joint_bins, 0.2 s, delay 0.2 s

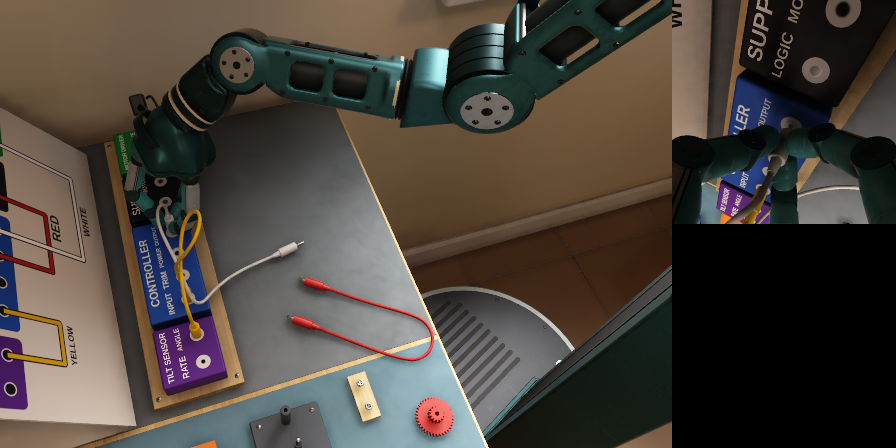R joints -38 21 69 36 -48 156, 420 386 69, -14 33 -93, -59 -79 -18, 6, tips 0 -12 152, 8 5 149, -10 6 151. Torso joints 774. Base. Camera -5 544 757, 35 -39 -85, -68 -73 6

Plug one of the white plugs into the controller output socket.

128 130 120 131 133 123 20 128 129 127 127 127 126 130 127 126 128 128 128 128
